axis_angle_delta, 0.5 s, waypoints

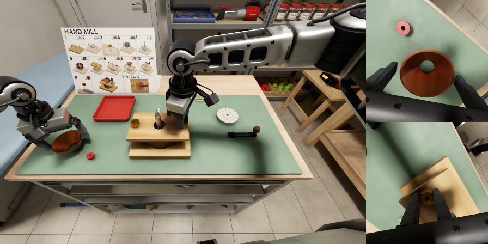R 420 -53 123, 0 0 -100, -87 50 0, 25. L 443 346 58, 0 0 -100, -25 97 0, 110. Base. Head -8 49. Camera 117 -11 473, 65 -9 -76, -14 -99 0

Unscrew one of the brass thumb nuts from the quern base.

right position: 0.0 0.0 0.0; rotation: 0.00 0.00 -1.00 9.9; gripper: 3.9
left position: 0.0 0.0 0.0; rotation: -0.99 0.03 0.12 0.1
base: 0.0 0.0 0.0
head: 0.1 0.0
